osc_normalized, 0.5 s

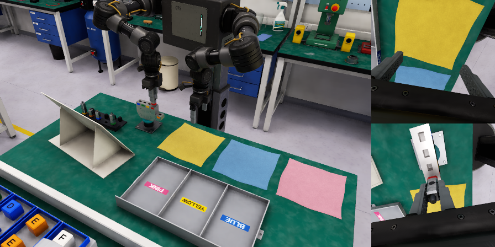R 386 -18 190, 0 0 -100, -98 -18 0, 21. L 351 237 182, 0 0 -100, -98 -18 0, 110. Base. Camera 1250 853 924, -64 -49 -59, -62 79 1

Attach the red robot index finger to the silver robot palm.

[-0.003, -0.001, -0.037, 0.000, 0.000, 0.000, 0.99, 0.000, 0.000, 0.000, 0.000, 0.000, 0.000, -1.00, 0.000, 0.000, 0.000]
